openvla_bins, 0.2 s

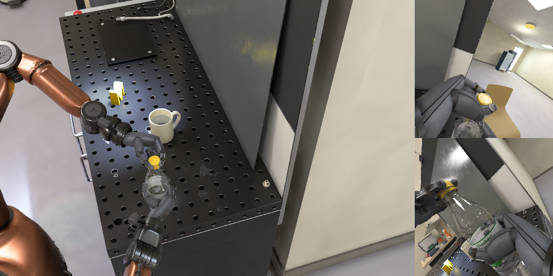R -144 123 1333, -41 -72 57, 91 -32 26, 39, tips 13 13 103, 18 66 104, 4 64 104, -10 65 102. L -128 68 1234, 39 85 -36, -91 31 -27, 8, tips 15 -23 104, 14 -48 103, 5 -39 52, -8 -35 48. Camera 1260, 0 -66 -75

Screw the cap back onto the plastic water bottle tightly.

132 130 129 124 121 119 72 128 128 128 128 128 128 128 128 128 128 128 128 127 129 127 128 150 151 0 128 128 128 128 128 128 128 128 128 128 128 128
